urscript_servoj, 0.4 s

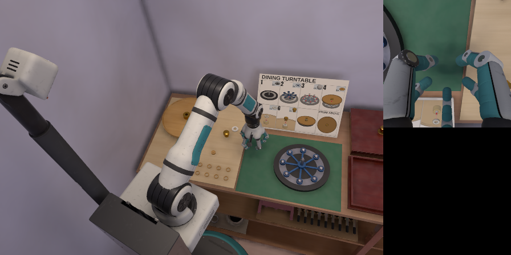R joints 4 53 97 -1 30 -54, 605 -35 92, 0 -1 -100, 63 78 0, 58, tips 0 -37 146, 35 -12 146, 22 30 146, -22 29 146, -35 -12 146. Torso joints 805. Base. Camera -185 -410 1352, 45 44 -78, 52 -84 -17
servoj([0.0638, 0.9211, 1.6872, -0.0097, 0.5306, -0.9441])
rq_move(162)
set_thumb([0.000, -0.037, 0.146])
set_index([0.035, -0.012, 0.146])
set_middle([0.022, 0.030, 0.146])
set_ring([-0.022, 0.029, 0.146])
set_little([-0.035, -0.012, 0.146])
set_torso([0.805])
set_base([0.000, 0.000, 0.0000])

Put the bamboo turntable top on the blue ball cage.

servoj([-0.1272, 0.9315, 1.6375, -0.0001, 0.5712, -0.7618])
rq_move(161)
set_ring([-0.022, 0.030, 0.146])
set_base([0.000, 0.000, 0.0001])
